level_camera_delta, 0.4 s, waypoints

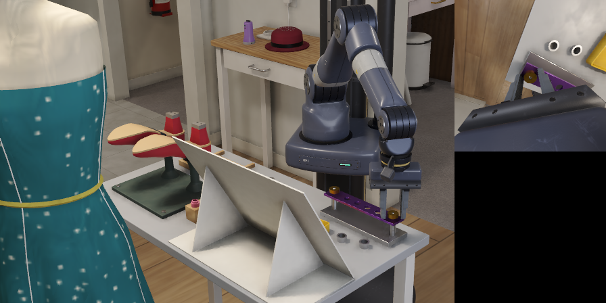R 339 790 1421, 0 100 1, -99 0 12, 33. Camera 1663, -2 40 92, 100 6 0

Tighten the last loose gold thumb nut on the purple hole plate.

R500500500499500500486
